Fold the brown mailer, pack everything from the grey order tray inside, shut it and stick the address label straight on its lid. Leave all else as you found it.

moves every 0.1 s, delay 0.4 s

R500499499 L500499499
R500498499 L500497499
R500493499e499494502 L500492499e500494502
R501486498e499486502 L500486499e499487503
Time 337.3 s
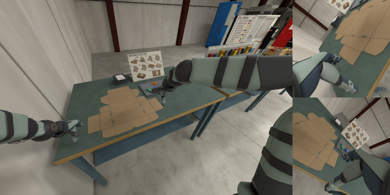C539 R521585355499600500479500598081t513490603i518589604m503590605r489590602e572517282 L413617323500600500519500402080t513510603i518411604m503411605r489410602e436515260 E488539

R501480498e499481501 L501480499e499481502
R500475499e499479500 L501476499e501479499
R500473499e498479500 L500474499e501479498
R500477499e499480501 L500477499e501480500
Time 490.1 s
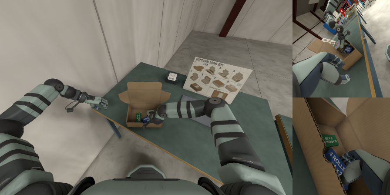C550 R508669340505600502467500594063t513501605i518577605m503577605r490578602e574585306 L432632340521598501402521493030t513482604i518439605m504440605r489439602e388577277 E500550

R502500499
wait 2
R501499498
hold
R501497499
R501486499
R501472499
R501459499
R503451500500501500500t500501500i500498500m500498500r500498500e504473500
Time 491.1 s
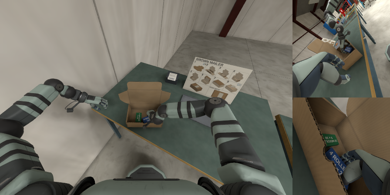C550 R509669340505600502467500594063t513501605i518577605m503577605r490578602e574585306 L432632340521598501402521493030t513482604i518439605m504440605r489439602e388577277 E500550

R516460502500505500500i500499500m500499500r500497500e511477498
R532476504500511500500t500506500i500497500m500498500e518486494
R545489506500515500500t500501500i500499500e525495490
R553497506500517501500t500501500
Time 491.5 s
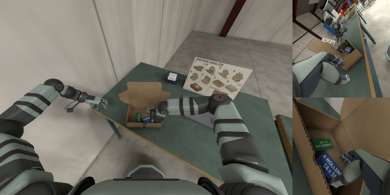C550 R509658340504600502467500594063t513501605i518577605m503577605r490578602e575578307 L432632339521598501402521493030t513482604i518439605m504440605r489439602e388577277 E500550

R556499507500519501500t500500499m500499500
R555500507500519500500t500501500
R554502509500519500500
R553503512501519500500e522505486
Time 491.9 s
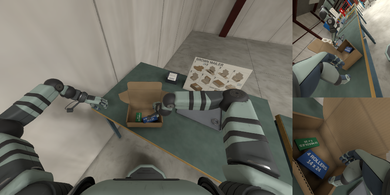C550 R521646342505600501481500598058t513504605i518574605m503575605r490575602e583571304 L432632340521598501402521493030t513482604i518439605m504440605r489439602e388577277 E500550

R552504515501518501500
R553507516500518501500
R552507516500518500500
R552507517501519500500
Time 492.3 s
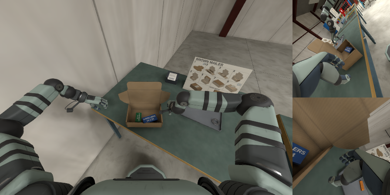C550 R545647346504600500510500600057t513505604i518574605m504574605r490575602e595569298 L432632340521598502402521493030t513482604i518439605m504440605r489439602e387577277 E500550

R551506517501519500500e506509496
R551506516501518500500
R552506517501518501500
R552506517501518501500
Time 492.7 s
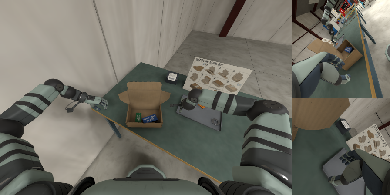C550 R568650354502600500537500593057t513505605i518574605m504574605r490575602e603571292 L432632340521598502402521493030t513482604i518439605m504440605r489439602e387577277 E500550

R551506517500518500500
R550506517500518500500
R548506516501518500500
R546506515501517500500
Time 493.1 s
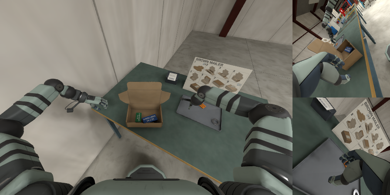C550 R590653362501600500562500579057t513505605i518574605m504574605r490575602e605574290 L432632340521598502402521493030t513482604i518439605m504440605r489439602e387577277 E500550

R532503509501511500500
R512499503501504499500
hold
hold
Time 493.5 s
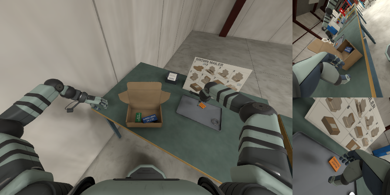C550 R612656369500600499581501559057t513505605i518574605m504574605r490575602e599578294 L432632340520598502402521493030t513482604i518439605m504440605r489439602e387577277 E500550

hold
hold
hold
R499500498
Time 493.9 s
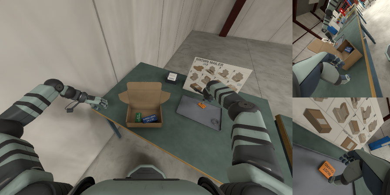C550 R621657372500600500586500551057t513505605i518574605m504574605r490575602e594580298 L432632339520598502402521493030t513482604i518439605m504440605r489439602e387577277 E500550

hold
hold
R499512498i500499500m500499500r500499500
R498524499500499500500m500499500r500497500
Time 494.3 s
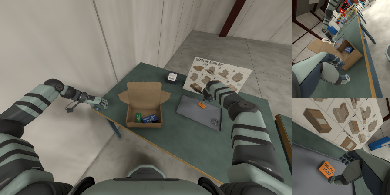C550 R621657372500600500586500551057t513505605i518574605m504574605r490575602e594580298 L432632339521598501402521493030t513482604i518439605m504440605r489439602e387577277 E500550

R498525499t500505500i500497500m500498500
R499519499t500501500i500499500r500499500
R500513498t500503500i500498500r500499500
R500508498t500509500i500494500m500496500
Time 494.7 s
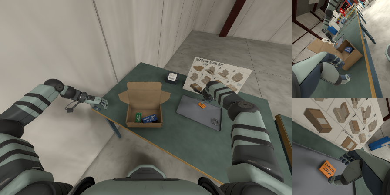C550 R620659372500600500586500550057t513505605i518574605m504574605r490575602e593582298 L432632340521598502402521493030t513482604i518439605m504440605r489439602e387577277 E500550

R500504498t499500500i500499500m500499500
Rt500498500
hold
Rt500502500i500498500m500498500r500498500
